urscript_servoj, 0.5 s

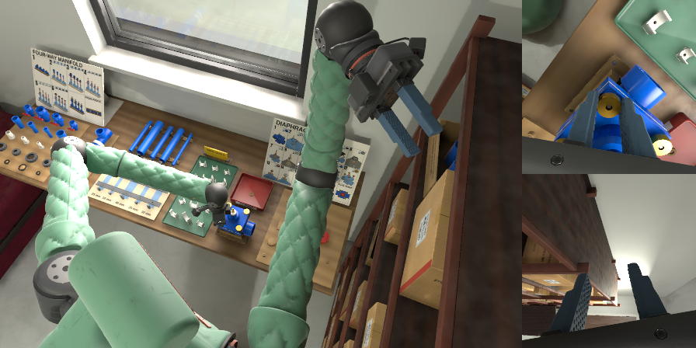R joints 87 -10 -2 105 40 90 73, 423 -305 1091, -63 -76 -13, 4 -19 98, 40. L joints 68 50 -101 121 -117 75 20, 575 179 113, 0 0 -100, 83 55 0, 24. Torso joints 840. Base. Camera 46 -250 1482, 49 23 -84, 44 -90 1
servoj([1.5099, -0.1680, -0.0321, 1.8371, 0.6982, 1.5638, 1.2727]) # right
rq_move(161) # right
servoj([1.1946, 0.8659, -1.7614, 2.1059, -2.0466, 1.3028, 0.3469]) # left
rq_move(200) # left
set_torso([0.840])
set_base([0.000, 0.000, 0.0000])

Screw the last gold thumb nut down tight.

servoj([1.5124, -0.1680, -0.0319, 1.8359, 0.6980, 1.5634, 1.2720]) # right
servoj([1.3235, 0.8431, -1.9156, 2.1083, -2.0158, 1.2190, -0.7560]) # left
rq_move(219) # left
set_torso([0.839])
set_base([0.000, 0.000, -0.0001])
